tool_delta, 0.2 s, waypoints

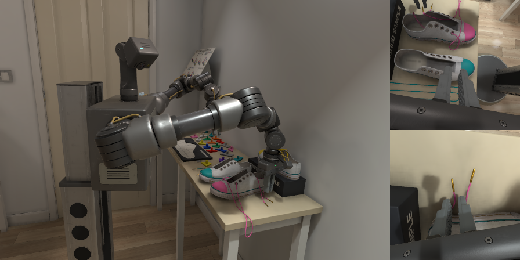R 309 458 896, 0 100 0, -79 0 -61, 12. L 112 291 1106, 12 81 -57, -98 0 -21, 12. Base. Camera 507, 1 25 97, 100 -4 0

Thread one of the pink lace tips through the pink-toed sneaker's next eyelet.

R501499526500500509500 L500500500500500500500 B500500500
